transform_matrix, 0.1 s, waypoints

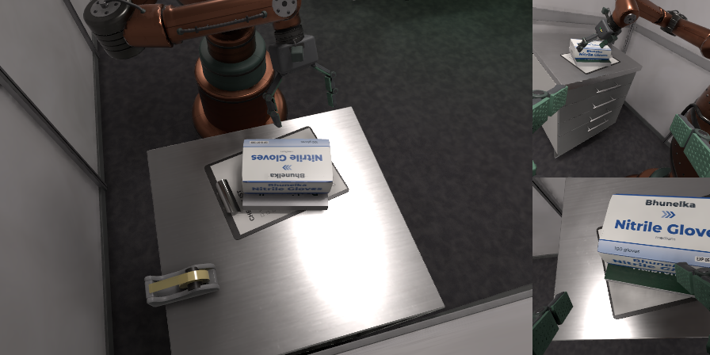R 566 -466 121, 47 -33 -82, -58 -82 0, 138. L 438 64 279, -8 -94 -33, -100 7 4, 138. Camera 767 -987 839, -24 40 -88, 86 51 -1
right matrix: 0.668 -0.579 0.468 0.566 -0.476 -0.815 -0.330 -0.466 0.572 -0.002 -0.820 0.121; gripper: 0.138
left matrix: 0.011 -0.997 -0.076 0.438 -0.337 0.068 -0.939 0.064 0.942 0.035 -0.335 0.279; gripper: 0.138

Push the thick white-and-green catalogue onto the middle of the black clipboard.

right matrix: 0.521 -0.775 0.359 0.566 -0.633 -0.633 -0.446 -0.445 0.573 0.004 -0.820 0.111
left matrix: 0.011 -0.997 -0.076 0.438 -0.335 0.068 -0.940 0.064 0.942 0.035 -0.333 0.279
